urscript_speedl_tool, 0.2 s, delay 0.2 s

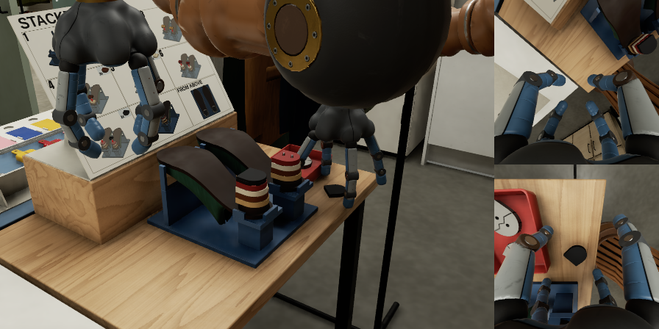R 189 501 947, 0 100 0, 18 0 -98, 123, tips 0 -74 189, 101 0 184, 0 68 189, -103 0 183. L -182 261 636, 0 100 0, 58 0 82, 65, tips 0 42 179, 42 0 179, 0 -42 179, -42 0 179. Camera 529, 0 44 90, 100 1 0

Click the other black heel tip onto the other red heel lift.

speedl(in_tool([0.000, 0.000, 0.000, 0.00, 0.00, 0.00]), a=5) # right
rq_move(0) # right
set_thumb([0.000, -0.021, -0.008]) # right
set_index([0.018, 0.000, -0.013]) # right
set_middle([0.000, 0.005, -0.002]) # right
set_ring([-0.023, 0.000, -0.020]) # right
speedl(in_tool([0.000, 0.000, 0.000, 0.00, 0.00, 0.00]), a=5) # left
rq_move(170) # left
set_thumb([0.000, 0.000, 0.000]) # left
set_index([0.000, 0.000, 0.000]) # left
set_middle([0.000, 0.000, 0.000]) # left
set_ring([0.000, 0.000, 0.000]) # left
